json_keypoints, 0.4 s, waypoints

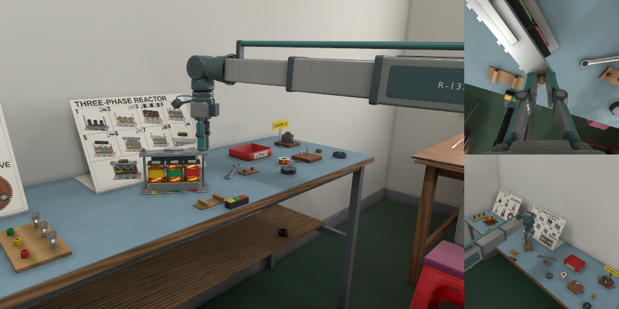R 842 139 141, 0 0 -100, 43 -90 0, 12. Base. Camera 44 772 384, 70 -66 -26, -68 -73 1
{"arm": {"points": [842.3, 139.0, 260.5, 835.5, 153.3, 140.5, 849.4, 124.3, 140.6]}, "base": [0.0, 0.0, 0.000]}

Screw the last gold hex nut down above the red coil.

{"arm": {"points": [842.4, 139.1, 260.7, 833.7, 160.7, 140.6, 851.5, 117.1, 140.7]}, "base": [-0.2, 0.0, 0.000]}
